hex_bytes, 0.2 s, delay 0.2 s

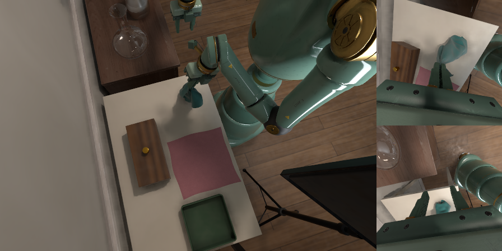R -12 703 631, -7 100 -2, 96 7 28, 50. L 16 711 374, -35 93 -7, 86 35 36, 3. Base. Camera 1738, 0 96 28, 100 0 0

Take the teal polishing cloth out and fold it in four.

8008008008008008008AE79A82889F78C7E4835F50800800800
